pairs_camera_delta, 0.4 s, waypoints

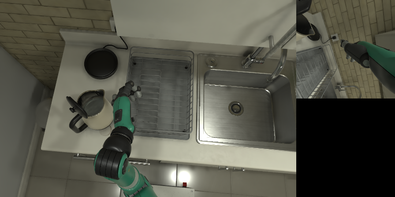R -23 25 802, 56 -13 82, -33 -94 7, 0, tips 83 117 98, 33 90 125, 7 94 132. Camera 1127, 1 -33 -94

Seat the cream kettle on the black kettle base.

position x=-134 y=+69 z=-11 rotation rx=+1.5 ry=+7.8 rz=-7.1 thumb thumb_x=+0 thumb_y=+0 thumb_z=+0 index index_x=-1 index_y=+0 index_z=+0 middle middle_x=+0 middle_y=+0 middle_z=+0
